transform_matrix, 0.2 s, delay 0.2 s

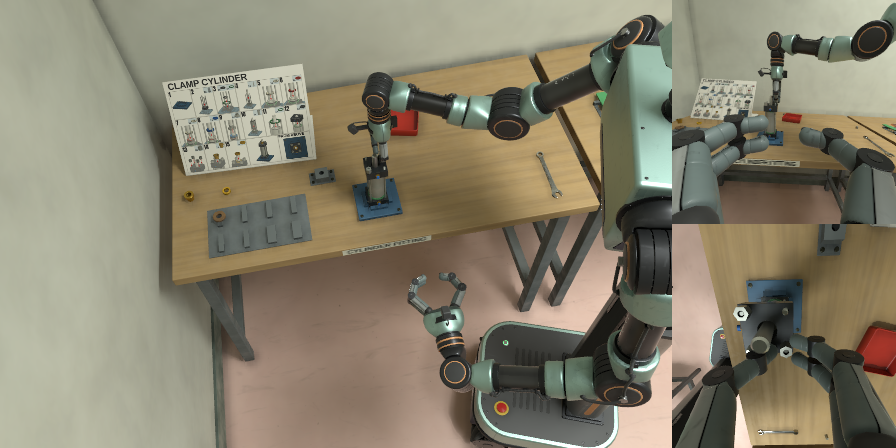R 606 -279 1042, 0 0 -100, 38 -93 0, 14, tips 0 -16 146, 12 14 146, -12 16 147. L 422 94 1080, 37 -92 11, -93 -37 0, 29, tips 0 24 129, 12 -23 131, -12 -23 131. Base. Camera 395 754 2317, 19 -52 -84, -97 -21 -9
right matrix: 0.925 0.380 -0.004 0.606 0.380 -0.925 -0.002 -0.279 -0.004 0.001 -1.000 1.042; gripper: 0.014; thumb: 0.000 -0.016 0.146; index: 0.012 0.014 0.146; middle: -0.012 0.016 0.147
left matrix: -0.038 -0.929 0.368 0.422 0.099 -0.370 -0.924 0.094 0.994 0.002 0.106 1.080; gripper: 0.029; thumb: 0.000 0.024 0.129; index: 0.012 -0.023 0.131; middle: -0.012 -0.023 0.131
base: 0.000 0.000 0.000

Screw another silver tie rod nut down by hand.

right matrix: 0.413 0.911 0.002 0.604 0.911 -0.413 -0.002 -0.280 -0.002 0.002 -1.000 1.041; middle: -0.012 0.015 0.147
left matrix: -0.039 -0.929 0.368 0.422 0.099 -0.370 -0.924 0.094 0.994 0.001 0.106 1.080; index: 0.012 -0.022 0.131; middle: -0.012 -0.023 0.130
